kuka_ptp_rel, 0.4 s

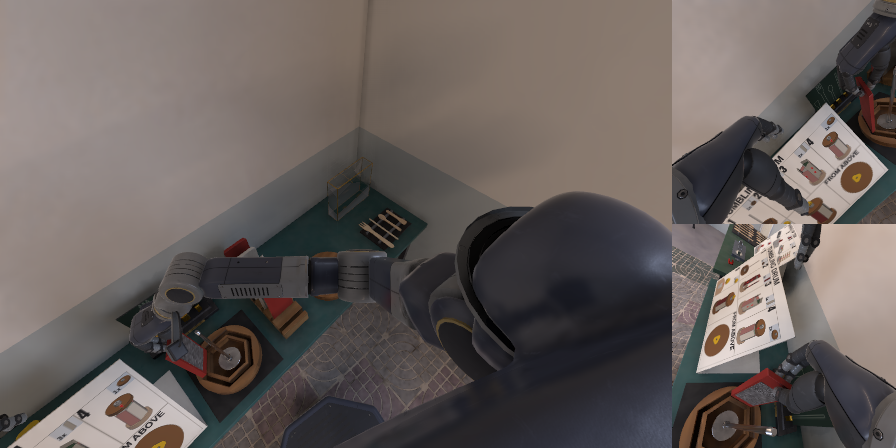R joints -2 40 -60 72 44 -58 -16, 436 155 246, 0 0 -100, 31 95 0, 5, tips 15 36 124, 24 56 125, 7 56 126, -10 42 56, -22 42 51. L joints 18 3 31 125 26 -101 -38, 342 360 344, 0 0 -100, -100 -1 0, 96, tips 15 12 123, 21 -106 124, 4 -106 125, -13 -107 122, -28 -104 102. Torso joints 792. Base. Camera 95 -41 885, 50 -34 -79, -56 -83 0

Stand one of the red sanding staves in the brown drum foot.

R: PTP_REL {A1 -0.08, A2 -0.27, A3 0.01, A4 -0.34, A5 0.34, A6 0.95, A7 -1.00}
R: GRIP(0.0)
